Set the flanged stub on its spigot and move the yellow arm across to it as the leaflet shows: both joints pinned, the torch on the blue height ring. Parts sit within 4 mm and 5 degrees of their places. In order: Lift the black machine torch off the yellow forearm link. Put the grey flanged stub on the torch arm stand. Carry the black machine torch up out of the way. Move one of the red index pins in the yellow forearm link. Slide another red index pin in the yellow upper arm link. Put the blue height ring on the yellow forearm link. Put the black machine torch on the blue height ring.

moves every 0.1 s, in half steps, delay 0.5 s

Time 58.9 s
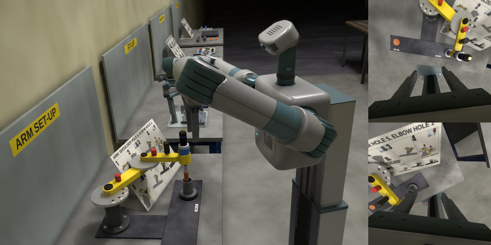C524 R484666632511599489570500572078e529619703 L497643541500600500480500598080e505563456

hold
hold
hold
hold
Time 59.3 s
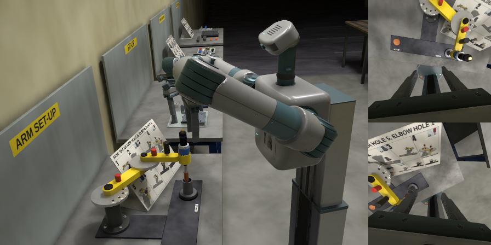C524 R485666632511599489569500572078e529619703 L497643541500600500480500598080e505563456

hold
hold
hold
hold
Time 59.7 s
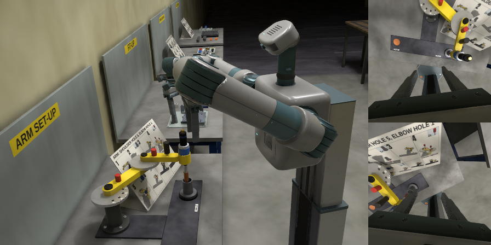C524 R485666632511599489569500572078e529619703 L497643541500600500480500598080e505563456

done
